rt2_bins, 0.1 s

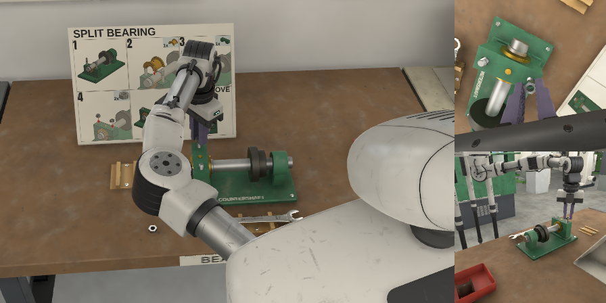R 865 -10 1014, 0 0 -100, 93 37 0, 16. Camera -80 343 1908, 67 -30 -68, -39 -92 3

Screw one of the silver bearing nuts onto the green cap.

0 128 128 128 128 128 128 255
